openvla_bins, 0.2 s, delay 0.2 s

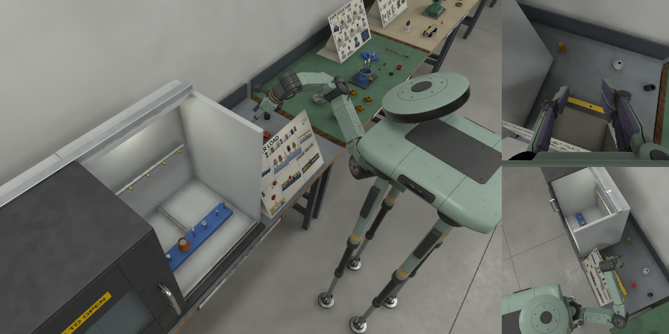R 20 -216 1429, -49 36 79, 38 -73 57, 53. Base. Camera 1283, 0 -64 -76

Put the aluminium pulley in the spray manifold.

128 128 128 128 128 128 113 128 128 128
